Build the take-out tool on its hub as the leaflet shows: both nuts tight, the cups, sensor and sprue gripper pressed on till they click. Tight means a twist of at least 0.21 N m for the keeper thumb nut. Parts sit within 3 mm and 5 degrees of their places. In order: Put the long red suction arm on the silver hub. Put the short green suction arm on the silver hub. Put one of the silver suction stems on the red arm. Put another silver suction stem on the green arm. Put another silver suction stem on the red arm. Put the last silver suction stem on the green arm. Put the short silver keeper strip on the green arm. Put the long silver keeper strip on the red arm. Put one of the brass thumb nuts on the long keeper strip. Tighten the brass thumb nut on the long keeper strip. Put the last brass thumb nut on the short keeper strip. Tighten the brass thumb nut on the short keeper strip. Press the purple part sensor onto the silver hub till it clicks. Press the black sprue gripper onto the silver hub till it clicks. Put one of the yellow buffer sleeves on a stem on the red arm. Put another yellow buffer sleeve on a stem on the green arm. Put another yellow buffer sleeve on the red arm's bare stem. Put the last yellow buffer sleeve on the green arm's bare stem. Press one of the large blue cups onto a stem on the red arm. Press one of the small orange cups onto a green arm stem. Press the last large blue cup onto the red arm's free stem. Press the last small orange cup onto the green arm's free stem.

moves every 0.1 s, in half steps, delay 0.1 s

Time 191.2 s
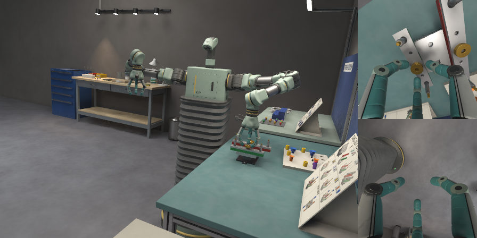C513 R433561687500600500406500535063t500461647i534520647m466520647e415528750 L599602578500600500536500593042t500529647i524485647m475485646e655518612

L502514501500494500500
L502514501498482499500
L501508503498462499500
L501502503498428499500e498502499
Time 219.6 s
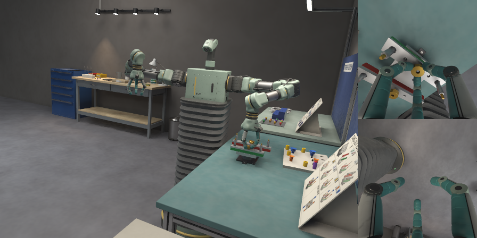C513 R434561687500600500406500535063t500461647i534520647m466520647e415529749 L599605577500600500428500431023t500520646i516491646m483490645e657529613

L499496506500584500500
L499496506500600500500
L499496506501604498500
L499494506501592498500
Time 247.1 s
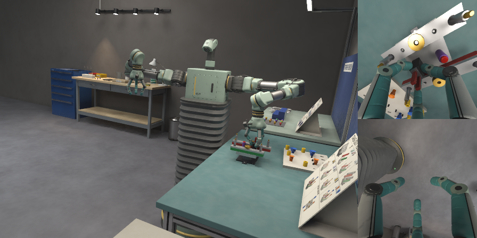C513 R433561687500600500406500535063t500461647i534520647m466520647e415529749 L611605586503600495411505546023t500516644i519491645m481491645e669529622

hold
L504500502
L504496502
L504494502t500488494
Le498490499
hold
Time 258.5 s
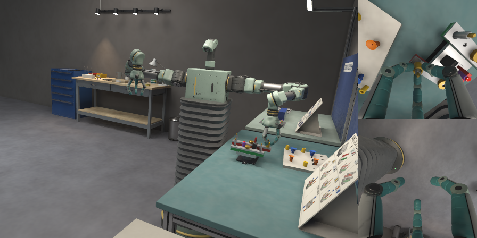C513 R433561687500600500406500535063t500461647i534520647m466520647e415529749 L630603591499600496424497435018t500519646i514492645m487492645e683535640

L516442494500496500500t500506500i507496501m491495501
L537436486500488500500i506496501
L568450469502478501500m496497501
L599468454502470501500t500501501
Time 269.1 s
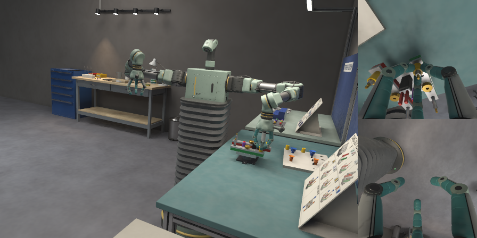C513 R433561687500600500406500535063t500461647i534520647m466520647e415530749 L614603570498600498467498406016t500516646i512492645m485492646e666533619

L502480501t500504500i503498500m497498500
L503460503t500507500i508496500m494496500
L511442514t500507500i508496501m494496500
L524434526t500505501i507496502m495497501
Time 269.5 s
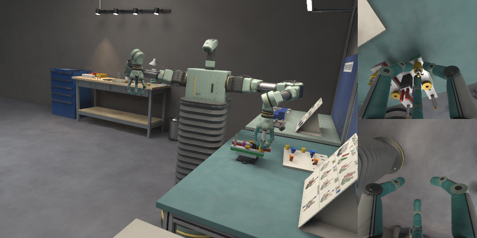C513 R433561687500600500406500535063t500461647i534520647m466520647e415530749 L615600570498600498466498406028t500523646i517490645m480489646e666532619

L547448551500502500500t500503501
L572466575501504498500
L590484594501506498500i501499500
L599492602501506498500
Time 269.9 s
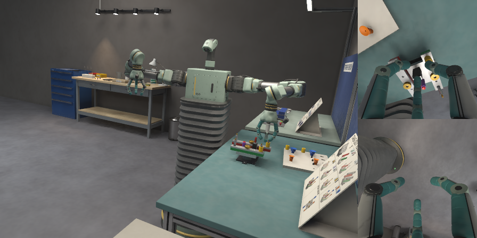C513 R433561687500600500406500535063t500461647i534520647m466520647e415530749 L622592577498600498465498406037t500526646i522487647m477487646e672530626

L600498605501506498500i501500500
L600498605501506498500
L600498605503506499500
L600498607503506499500e553544632
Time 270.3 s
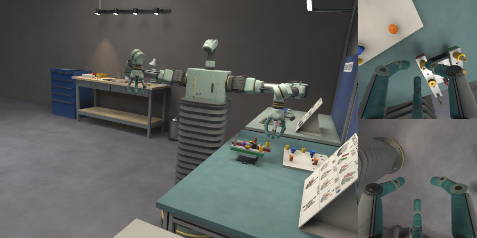C513 R434561687500600500406500535063t500461647i534520647m466520647e415530749 L635592591499600498463498407037t500527646i523487646m477487647e685534643

L600498607
L600498607501506498500
L600502607
L600504605503506499500e520524640
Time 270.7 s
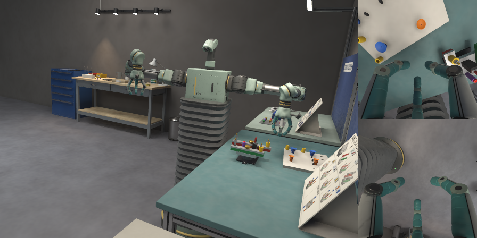C513 R434561687500600500406500535063t500461647i534520647m466520647e414530749 L653592609499600499460498409037t500527646i523487647m477487647e693541664

L600510605503506497500e511522640
L598520602
L589534596502506496500
L579550585
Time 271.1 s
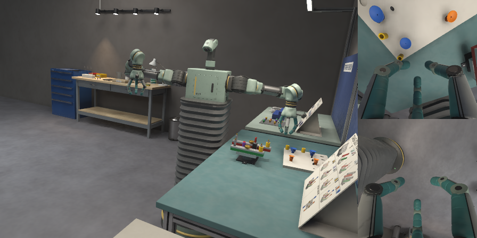C513 R434561687500600500406500535063t500461647i534520647m466520647e414530749 L668594625499600500457499410037t500527646i523487647m477487647e695545686

L558560562501504498500
L539564541e489526554
L519556521
L509544510500502500500
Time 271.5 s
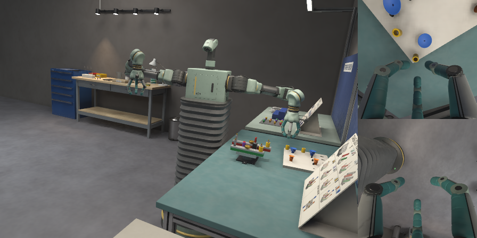C513 R434561687500600500406500535063t500461647i534520647m466520647e414529749 L677604634500600500455500411037t500527646i523487647m477487647e694547701

L503526503
L501514503
L501504503
hold
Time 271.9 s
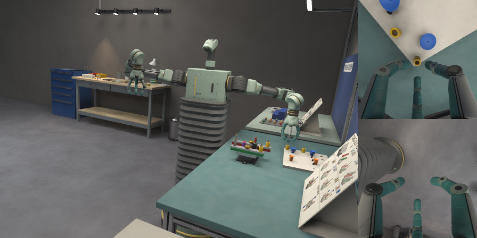C513 R433561687500600500406500535063t500461647i534520647m466520647e414530749 L677608635500600500454500411037t500527646i523487647m477487647e693549703

hold
hold
L501510503
L501524503
L501540503
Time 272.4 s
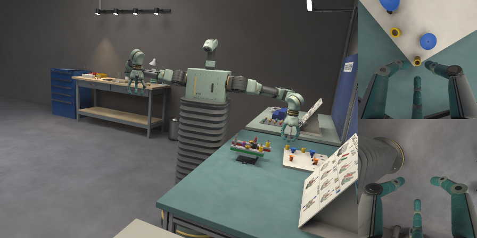C513 R433561687500600500406500535063t500461647i534520647m466520647e414530749 L678609635500600500454500411037t500527646i523487647m477487647e693550703

L501546503
L501542503e496524500
L499534502
L499520502
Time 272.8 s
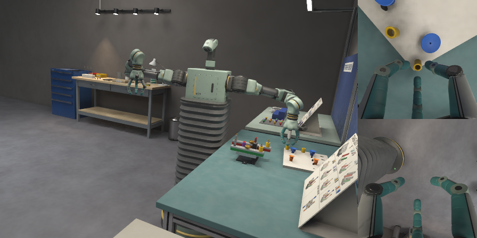C513 R434561687500600500406500535063t500461647i534520647m466520647e414530749 L678615635500600500455500411037t500527646i523487647m477487647e692552703

L499510502
hold
hold
hold
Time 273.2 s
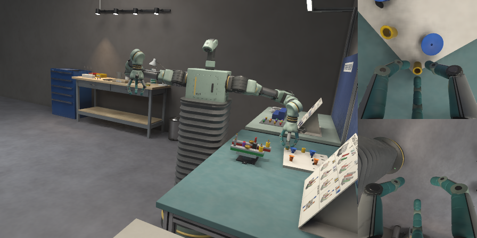C513 R433561687500600500406500535063t500461647i534520647m466520647e414530749 L678618635500600500454500411037t500527646i523487647m477487647e692554703

Lt500496500i496502500m504502500
L501500503t500489500i490505500m510505500
Lt500494498i492504497m508504497
L501502503t500498500i498501500m502501500
Lt500498499i497502499m502502499
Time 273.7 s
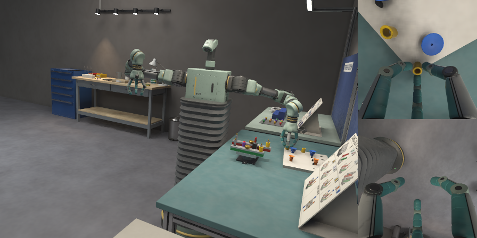C513 R433561687500600500406500535063t500461647i534520647m466520647e414530749 L678618635500600500454500411025t500520647i518490647m482489647e692554703

L500498500t500489496i488507494m512507494
L500482500t500499501i499501501m501501501
L496460498t500499500i498501499m502501499
L490434493t500491496i488507494m512507494
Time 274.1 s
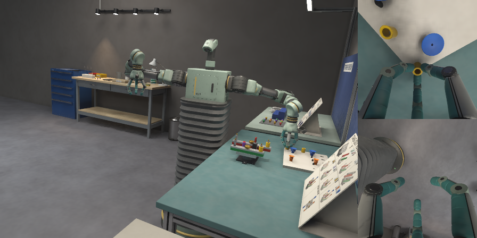C513 R434561687500600500406500535063t500461647i534520647m466520647e414530749 L678618635500600500455500411017t500517645i514492645m486492645e692554703

L480414485t500482490i478513485m522512485e509466474
L463402469t500484491i480512487m520511487e512466448
L443398451t500485492i483511489m517510489e513468421
L421404437e513470396
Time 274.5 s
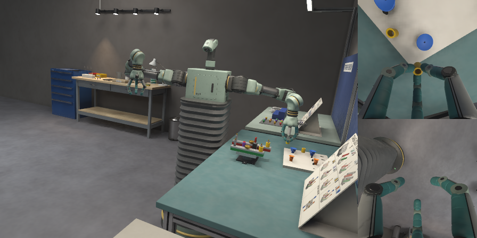C513 R433561687500600500406500535063t500461647i534520647m466520647e414530749 L675607633500600500455500411014t500516645i512492645m488492644e693549700

L404416430t500486493i484511489m516510490
L392430429
L382442431
L375452437
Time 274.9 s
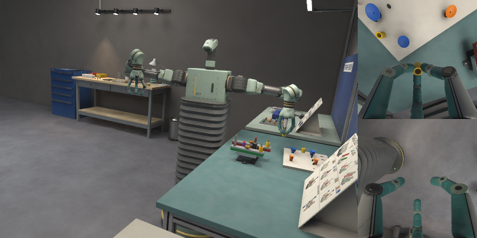C513 R433561687500600500406500535063t500461647i534520647m466520647e414529749 L662594622500600500454500411014t500516645i512492645m488493644e695544683

L368460442
L361468453
L356474459
L353480471
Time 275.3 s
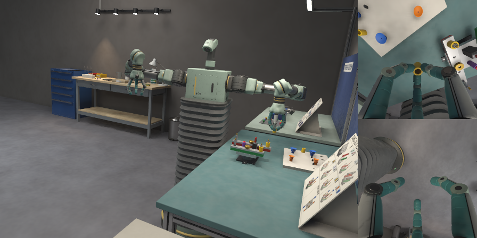C513 R434561687500600500406500535063t500461647i534520647m466520647e414530749 L642587612501600500454500411014t500516645i512492645m488493644e692539661

L351484481i485511490m515511491
L350488493e419446366
L351492501
L354494508
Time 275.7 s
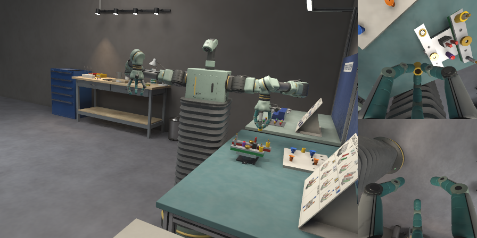C513 R433561687500600500406500535063t500461647i534520647m466520647e414530749 L619585608501600500454501411014t500516645i512492645m488493645e682531639

L365498515
L385510518i486512490m514510490
L411522518
L446530514
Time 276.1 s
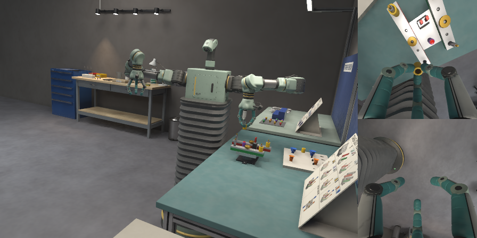C513 R433561687500600500406500535063t500461647i534520647m466520647e415530749 L598585609501600500454501411014t500516645i512492645m488493645e667525621

L473532508
L491524505
hold
hold
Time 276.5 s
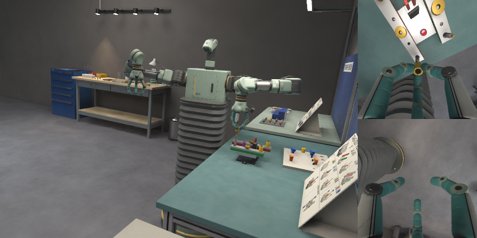C513 R433561687500600500406500535063t500461647i534520647m466520647e415530749 L591589611501600500455501411014t500517645i512493645m488493644e660526615

L502500501499500502500
hold
hold
Lt500485492i486512491m513510492
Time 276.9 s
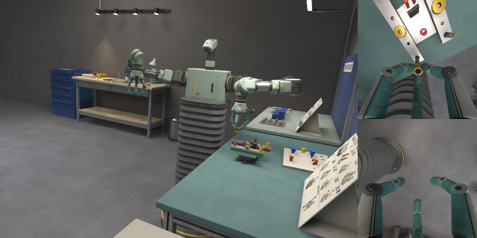C513 R433561687500600500406500535063t500461647i534520647m466520647e415530749 L591590611500600500455500411014t500517645i512493645m488493644e661527615

L503502503
L503506503
L504510506
L503512503
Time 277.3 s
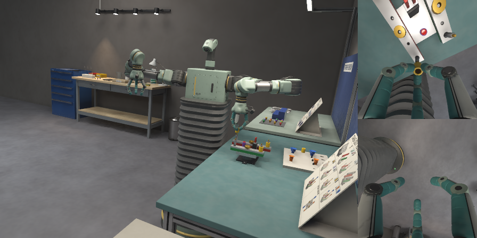C513 R433561687500600500406500535063t500461647i534520647m466520647e415530749 L591591611500600500455500411014t500517645i512493645m488493645e661527615

L503512503i487512491
L503512503m512510492
L501512503
L501512503
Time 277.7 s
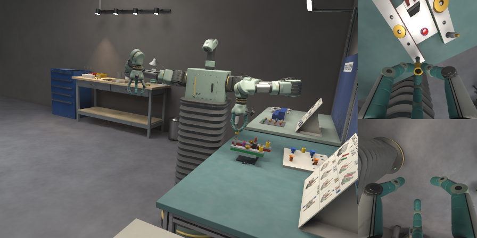C513 R433561687500600500406500535063t500461647i534520647m466520647e415530749 L591593611500600500455500411014t500517645i512493645m488493645e661528615

L502514501
L502514501
L502514501
L501512503
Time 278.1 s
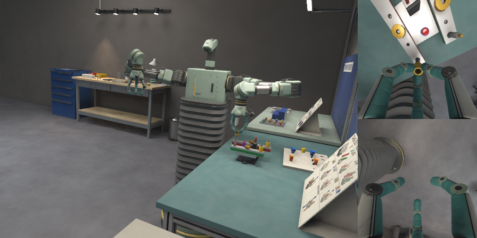C513 R433561687500600500406500535063t500461647i534520647m466520647e415530749 L591595611500600500455500411014t500517645i512493645m488493645e661529615

L501512503
L501512503
L502514501
L502514501
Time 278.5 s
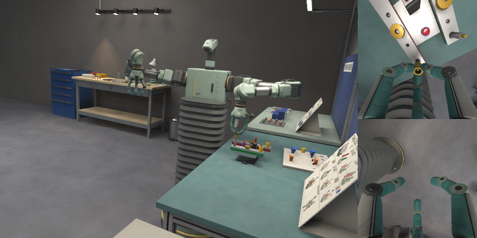C513 R433561687500600500406500535063t500461647i534520647m466520647e415530749 L591597611500600500455500411014t500517645i512493645m488493645e661531615

L502514501
L501512503i488513491m512511492
L501512503
L501514503
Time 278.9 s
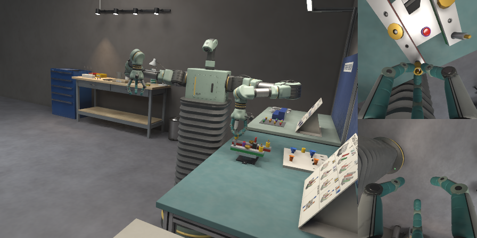C513 R433561687500600500406500535063t500461647i534520647m466520647e415530749 L591600611500600500455500411014t500517645i512493645m488493645e661532615

L502514501
L502512501
L502508501
hold
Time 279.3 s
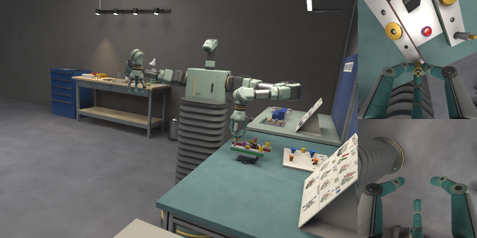C513 R433561687500600500406500535063t500461647i534520647m466520647e415530749 L591602611500600500455500411014t500517645i513494645m488494644e660533615

hold
hold
Lt500488494i490509494m509508495
Lt500496498i497503498m503503498
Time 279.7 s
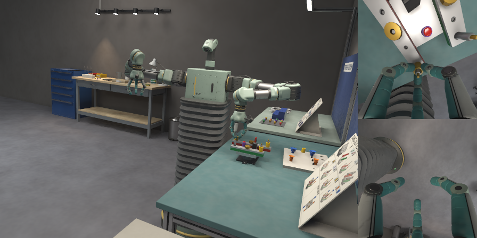C513 R433561687500600500406500535063t500461647i534520647m466520647e415530749 L591603611500600500455500411014t500517645i513494645m488494644e660533615

L501496503t500501500i501500500m499500500
L501492503t500502500i502499500m498499500
L502478501t500503500i503499500m497499500
L505460502t500504500i504498500m497498500
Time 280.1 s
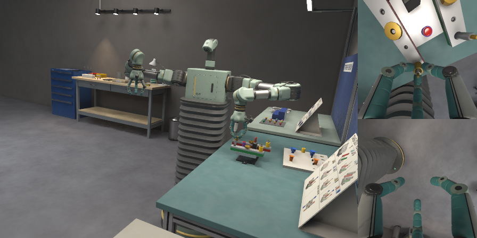C513 R433561687500600500406500535063t500461647i534520647m466520647e415530749 L591602611500600500455500411018t500519646i514492645m486493645e660533615

L520444504t500507500i507496501m493496501
L542436508i507495501m493495501
L578450512
L611468516t500501501
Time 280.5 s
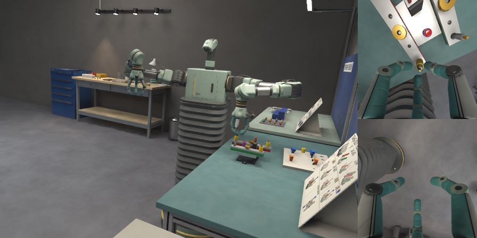C513 R433561687500600500406500535063t500461647i534520647m466520647e415530749 L593596611500600500455500411032t500526646i520489646m480489646e663530617

L635486520m498499501
L647494523
L651498524
L652498523i501500501
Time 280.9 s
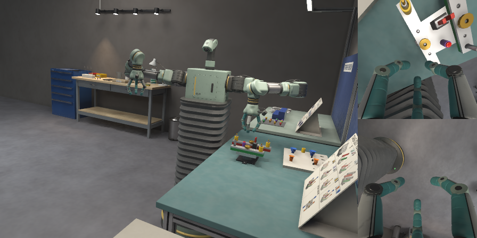C513 R433561687500600500406500535063t500461647i534520647m466520647e415530749 L611592614500600500455500411037t500527647i523487646m477487647e679532634

L650498522
L650498522e553542650
L649498524e539540641
L649498524
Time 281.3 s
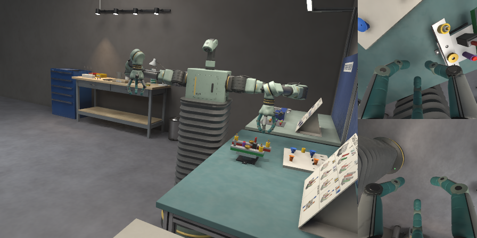C513 R434561687500600500406500535063t500461647i534520647m466520647e414530749 L631592616499600500455499411038t500527647i524487647m476487647e691538658

L651500524
L651500524
L651500524e506500596
L649502524e503494584
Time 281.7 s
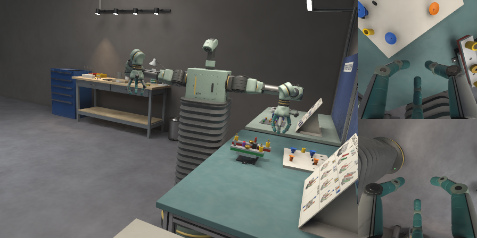C513 R434561687500600500406500535063t500461647i534520647m466520647e414529749 L657592620499600500455499411038t500527647i524487647m476487647e695542679

L649508524e499494567
L647516523e499490558
L639532521e498496545
L623546519499500497500e497506531
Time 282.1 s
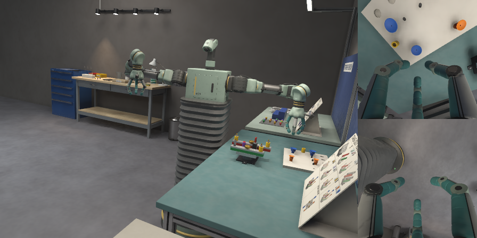C513 R434561687500600500406500535063t500461647i534520647m466520647e414530749 L680593623499600500455500411038t500527647i524487647m476487647e695541691

L593560517e497516516
L561566511e497522512
L534560508e498522505
L515548505e498520499
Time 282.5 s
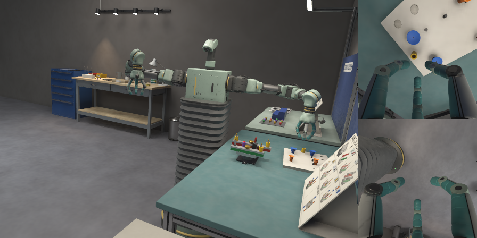C513 R434561687500600500406500535063t500461647i534520647m466520647e414529749 L696602625499600500455500411038t500527647i524487647m476487647e695542695

L505528502501500498500e499514497
L501514503
hold
hold
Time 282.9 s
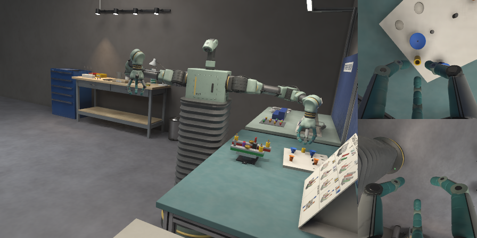C513 R434561687500600500406500535063t500461647i534520647m466520647e414530749 L698608626500600500455500411038t500527647i524487647m476487647e695545695

hold
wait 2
L499510502
L501524503
L501538503
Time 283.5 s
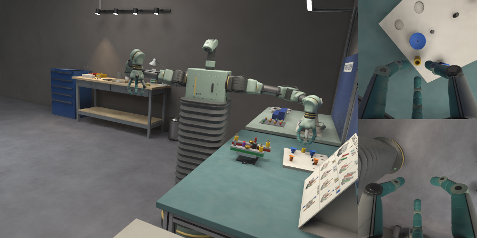C513 R434561687500600500406500535063t500461647i534520647m466520647e414530749 L698609626500600500454501411038t500527647i524487647m476487647e695545695

L501546503
L499542502
L499534502
L499520502
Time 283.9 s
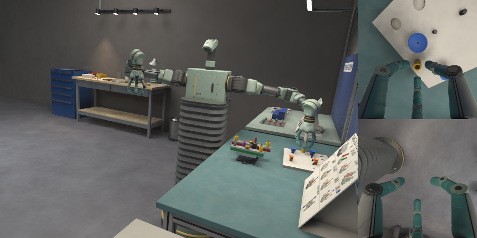C513 R434561687500600500406500535063t500461647i534520647m466520647e414530749 L698615626500600501455501411038t500527647i524487647m476487647e694547695

hold
hold
hold
L501498503
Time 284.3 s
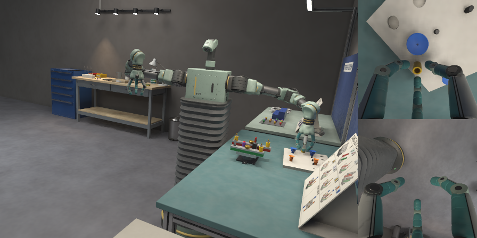C513 R434561687500600500406500535063t500461647i534520647m466520647e414530749 L698618626500600500454501411038t500527647i524487647m476487647e694548695

hold
Lt500495500i495502500m504502500
Lt500491500i492504500m508504500
L501500503t500493498i491505497m509505497
Lt500497500i497502500m503501500
L501502503t500498499i498501499m502501499
